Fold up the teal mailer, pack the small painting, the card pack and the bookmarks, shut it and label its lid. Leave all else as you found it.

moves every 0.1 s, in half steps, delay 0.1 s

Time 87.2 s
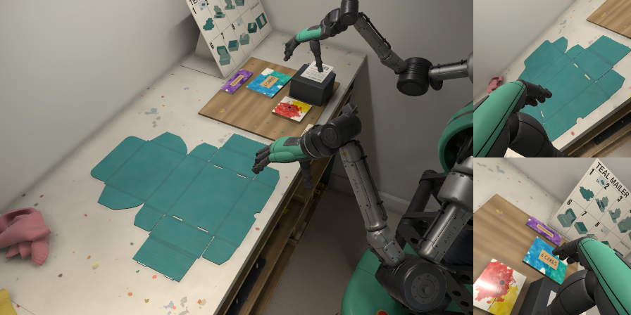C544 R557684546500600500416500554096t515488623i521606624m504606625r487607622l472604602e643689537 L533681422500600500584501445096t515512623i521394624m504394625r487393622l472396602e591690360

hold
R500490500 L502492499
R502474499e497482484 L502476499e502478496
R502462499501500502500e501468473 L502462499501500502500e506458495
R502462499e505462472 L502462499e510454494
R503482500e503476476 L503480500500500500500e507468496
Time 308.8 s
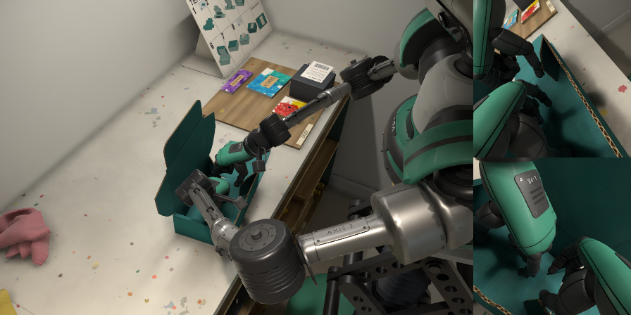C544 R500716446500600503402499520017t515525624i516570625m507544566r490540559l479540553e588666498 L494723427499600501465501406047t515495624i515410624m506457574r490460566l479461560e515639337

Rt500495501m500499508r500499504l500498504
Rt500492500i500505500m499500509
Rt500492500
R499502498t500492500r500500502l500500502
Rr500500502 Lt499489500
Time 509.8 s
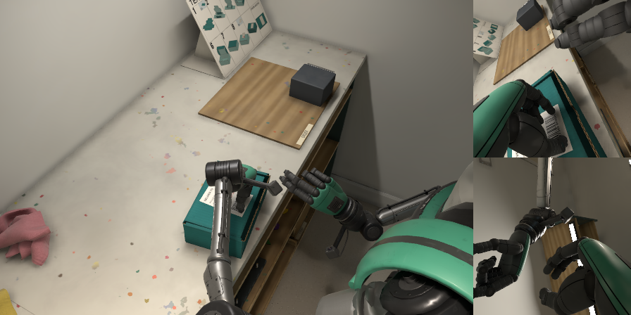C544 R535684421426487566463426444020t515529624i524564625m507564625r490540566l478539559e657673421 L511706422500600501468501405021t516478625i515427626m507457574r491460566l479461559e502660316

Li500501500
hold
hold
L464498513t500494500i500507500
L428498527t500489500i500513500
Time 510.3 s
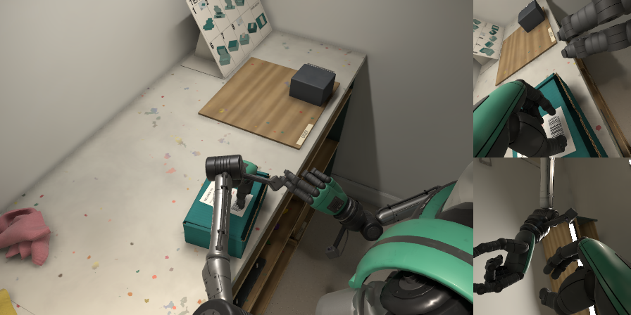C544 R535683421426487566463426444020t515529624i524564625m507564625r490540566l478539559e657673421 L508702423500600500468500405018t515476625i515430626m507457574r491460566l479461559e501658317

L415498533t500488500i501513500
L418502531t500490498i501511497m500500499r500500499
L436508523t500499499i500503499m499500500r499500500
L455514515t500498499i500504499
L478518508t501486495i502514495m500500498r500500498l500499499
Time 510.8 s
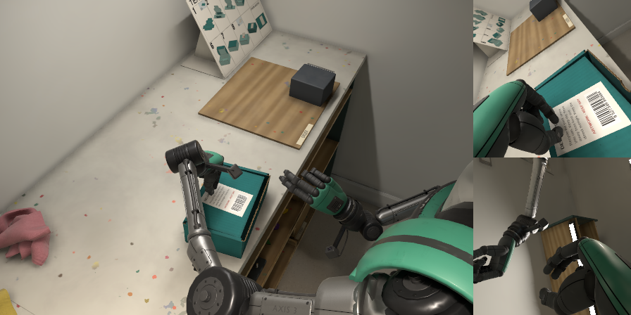C544 R535684421426487566463426444020t515529624i524564625m507564625r490540566l478539559e657673421 L490703430501600500467500405000t515465624i516444625m506457574r490460566l479461559e501654327

L498520501t500501501i500498501m500499500r500500501l500500501
L519514492t500501501i500498501r500500501l500500501
L535510486t501493498i501506498m500500498r500500498l500500498
L544512481t502491497m500500497l501500497
L547510481t502494498i501505498m500500497r500500497l501499497
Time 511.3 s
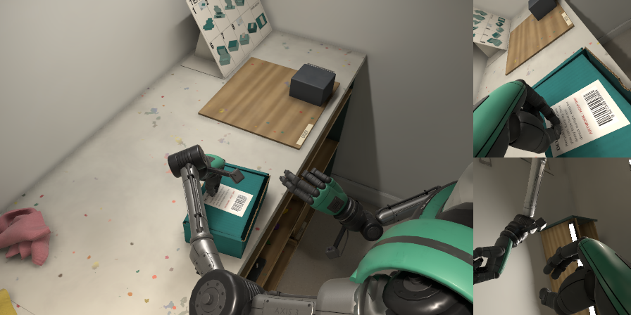C544 R535684421426487566463426444020t515529624i524564625m507564625r490540566l478539559e657673421 L494706429500600501468501405000t514460622i517449624m506456571r490460564l478461558e502656325

L545510482t501498499i500501499m500500497r500500497l501499497
L545508482t501500500i500499500m500500497
L546508479m500500497r500500497l500500498
L546508479t502497499i501502499m500500497l500500498
L545508482t502495498i501505498m500500497r500499497e499506477
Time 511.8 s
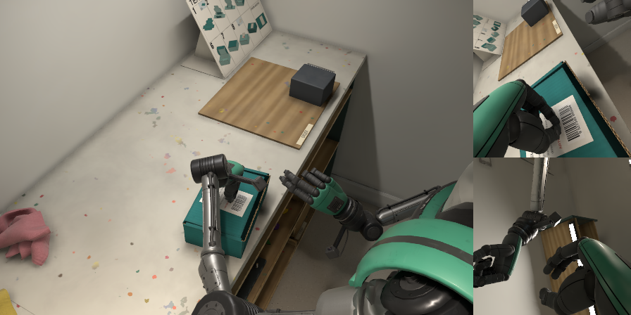C544 R535684421426487566463426444020t515529624i524564625m507564625r490540566l478539559e657673421 L504706424500600501468501405000t514460622i517448624m506456568r490460560l479460554e502659320

L543506482t502494498m500500497l500499498
L526506488t502492498i501507497r500499498
Lt502491497i501509496m500499498r500499498
Lt501504502i499494502m500501510r500501508l501502507
Lt502501501i500498501m500501510
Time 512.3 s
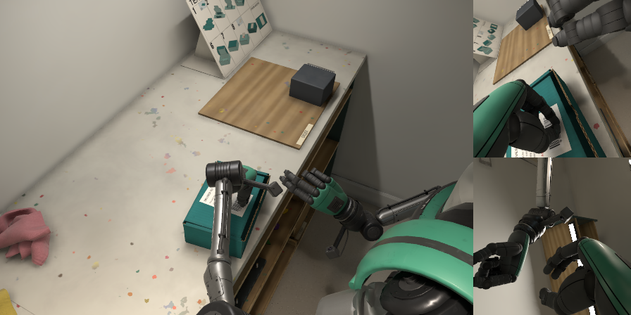C544 R535683421426487566463426444020t515529624i524564625m507564625r490540566l478539559e657673421 L511706422500600501468501405000t514459622i517449623m506455564r490459557l478459552e502660316

R501498502t500496500i500505500m500504500 L503500497t502499500i500501500m500500503r500500503l500501503
R511492509t500490500i500510500m500510500 L503478497t501507502i499493502m500499501r500500501l500500501
R520486517t500485500i500515500m500515500 L499452493t500523502i498476502m500500501r500500501l500500501
R524482522t500483500i500517500m500517500 L492438470t500533501i498467501m500500502
R523482520t500484500i500515500m500515500 L487438445t500528500i499472500m500500502r500500502l500500501
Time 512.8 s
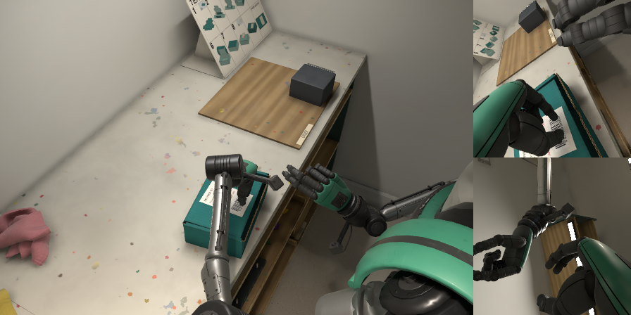C544 R539681424426487566463426444050t515515624i524580625m507580625r490540566l478539559e660670423 L510698419500600500468500405024t515480625i515425626m506456573r490460565l479461559e500657313

R515488511 L479440429
L475444419
R500500500 L475448416
L475448416
L475446416
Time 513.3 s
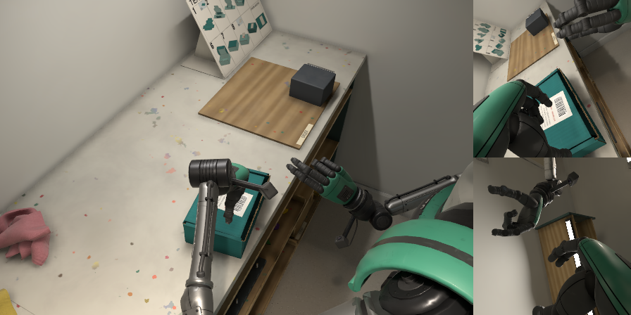C544 R540680425426487566463426444070t515504624i524589625m507589625r490540566l478539559e662668425 L503683398500600501468501405048t515496624i515411626m506456574r490460566l479461559e495650293

L478450422
L487470451
L496490483
hold
hold
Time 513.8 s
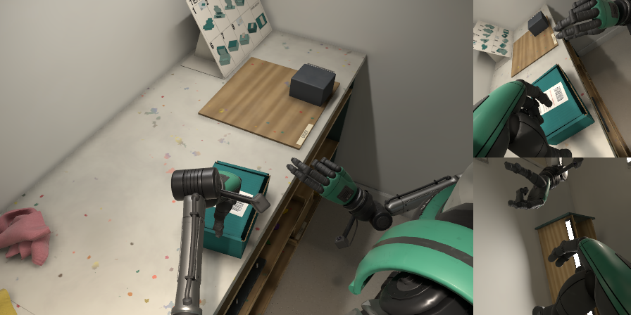C544 R540680425426487566463426443070t515504624i524589625m507589625r490540566l478539559e662668425 L500676387500600501468501405048t515496625i515411626m506456574r490460566l479461559e495645283

hold
hold
R500498497
R502498496
hold
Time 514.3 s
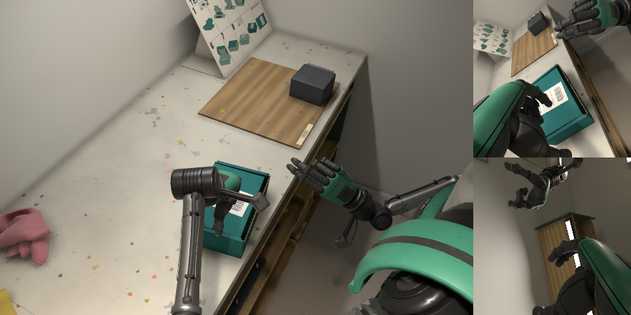C544 R540679425426487566463426444070t515504624i524589625m507589625r490540566l478539559e662668425 L500676387500600500468500405048t515496625i515411626m506456574r490460566l479461559e494645284

R500500500
hold
hold
hold
hold
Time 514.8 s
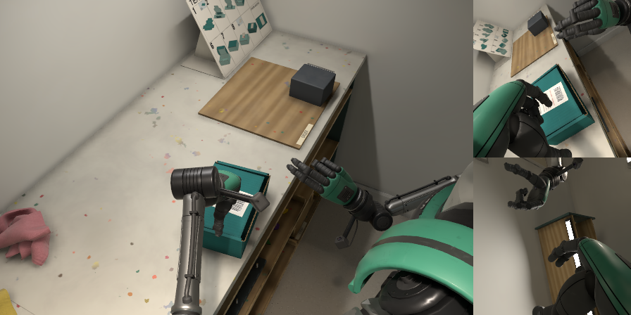C544 R541679425426487566463426444070t515504624i524589625m507589625r490540566l478539559e662668424 L500676387500600500468500405048t515496625i515411626m506456574r490460566l479461559e494645284

hold
hold
hold
hold
hold
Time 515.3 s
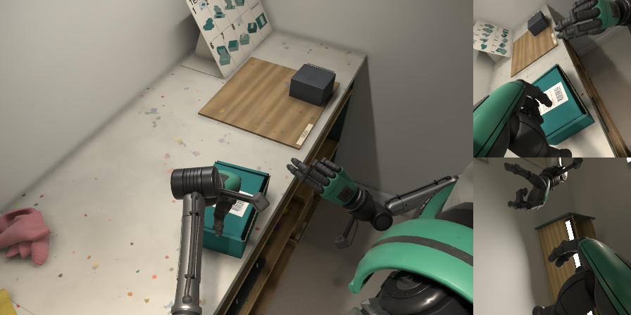C544 R541679425426487566463426444070t515504624i524589625m507589625r490540566l478539559e662668424 L500676387500600500468500405048t515496625i515411626m506456574r490460566l479461559e494645284

done
